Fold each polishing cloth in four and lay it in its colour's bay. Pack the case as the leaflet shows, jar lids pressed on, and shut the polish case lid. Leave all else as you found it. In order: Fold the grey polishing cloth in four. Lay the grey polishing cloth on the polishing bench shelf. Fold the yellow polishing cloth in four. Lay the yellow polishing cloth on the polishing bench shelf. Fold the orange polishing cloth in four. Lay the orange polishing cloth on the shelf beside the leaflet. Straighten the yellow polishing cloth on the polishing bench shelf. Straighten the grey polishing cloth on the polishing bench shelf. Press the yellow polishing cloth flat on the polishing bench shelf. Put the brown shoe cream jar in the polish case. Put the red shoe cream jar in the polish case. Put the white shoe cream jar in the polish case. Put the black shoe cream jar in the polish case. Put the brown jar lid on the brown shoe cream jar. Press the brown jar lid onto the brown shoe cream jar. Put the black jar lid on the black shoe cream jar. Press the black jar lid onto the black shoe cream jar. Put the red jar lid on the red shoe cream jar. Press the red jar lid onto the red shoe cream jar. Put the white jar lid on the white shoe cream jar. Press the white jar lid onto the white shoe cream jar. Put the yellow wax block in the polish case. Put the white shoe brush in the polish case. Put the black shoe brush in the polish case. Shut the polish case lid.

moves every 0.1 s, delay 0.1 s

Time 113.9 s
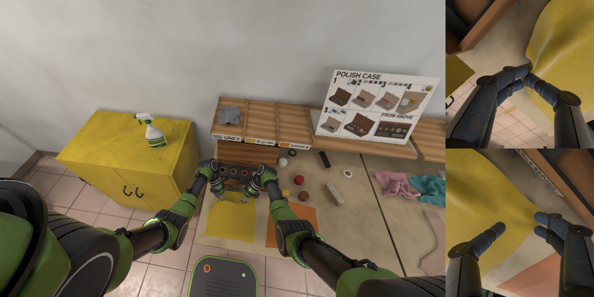C554 R540742344501600501580499560041t500470645i512529647m488529647e557647278 L495738348501600504559502420000t500515644i512503645m488501645e459650283

R500511500500500500500
R500508500 L501500499
L501500499
hold
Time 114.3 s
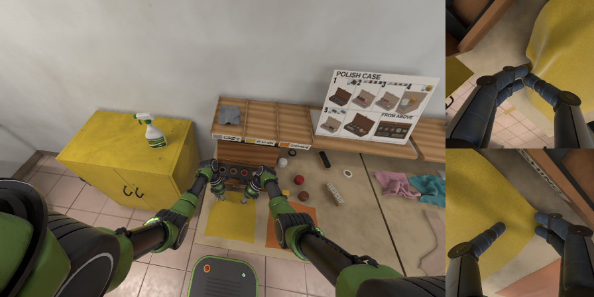C554 R540746345500600500580500560042t500470645i512529647m488529647e556645282 L495738348501600504559502420000t500515644i512503645m488501645e459650284

R499501498
hold
hold
hold
Rt500504500i500495500m500495500
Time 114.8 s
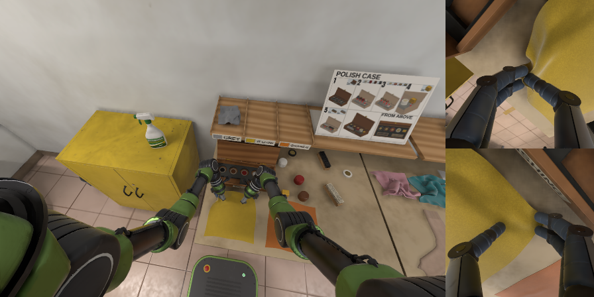C553 R539747345500600500580499560042t500470645i512529646m488529647e556644283 L496738348501600504559502420000t500515644i512503645m488501645e459650284

hold
hold
Rt500504500i500495500m500495500
Ri500496500m500495500
Rt500504500i500496500
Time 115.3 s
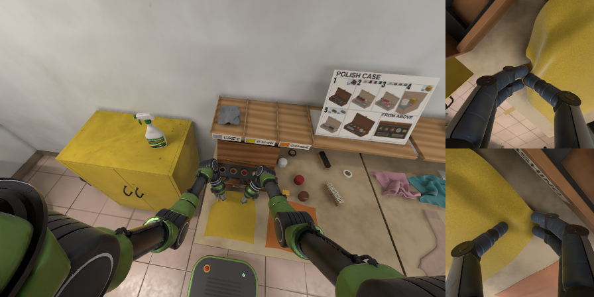C553 R539747345500600501580499560032t500475645i512524646m488524646e556644283 L496738348501600504559502420000t500515644i512503645m488501645e459650284

Rt500504500i500496500m500496500
Ri500496500m500496500
Rt500504500i500496500m500496500
Ri500496500m500496500
Rt500504501i500496501m500496501
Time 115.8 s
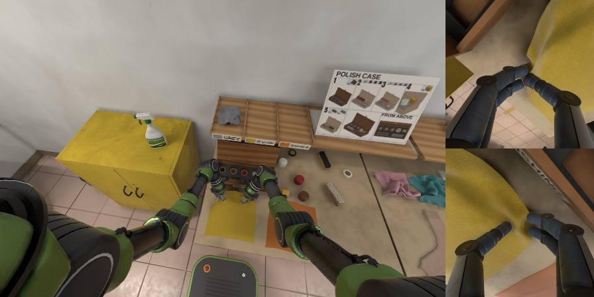C553 R539747345500600500580499560021t500480645i512518646m488519646e556644283 L496738348501600504559502420000t500515644i512503645m488501645e459650284

Ri500496501m500496501
Rt500504500i500496500m500496500
Rt500505500i500495500m500495500
Rt500505500i500494500m500495500
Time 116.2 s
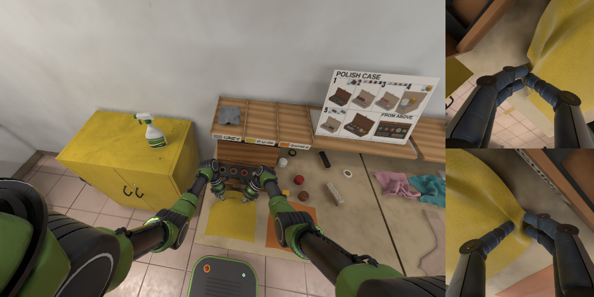C553 R539747345500600500580500560013t500484645i512514647m488514647e556644283 L496738348501600504559502420000t500515644i512503645m488501645e459650284

Rt500505500m500495500
Rt500505500i500495500m500495500
Rt500505500i500495500m500495500
Rt500505500i500495500m500495500
